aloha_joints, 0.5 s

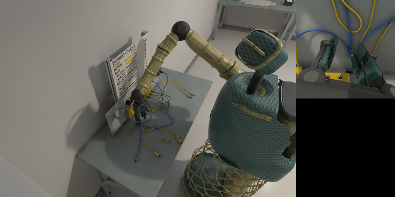R joints 125 3 43 103 -52 -46 87, 659 109 79, -2 1 -100, 31 95 0, 42. Torso joints 600. Base. Camera 192 824 1109, 35 -63 -70, -90 -44 -5
[2.183, 0.052, 0.759, 1.800, -0.909, -0.810, 1.519, 0.38, 0.600, 0.000, 0.000, 0.000]

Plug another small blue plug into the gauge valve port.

[2.194, 0.046, 0.748, 1.799, -0.912, -0.801, 1.532, 0.38, 0.600, 0.000, 0.000, 0.000]
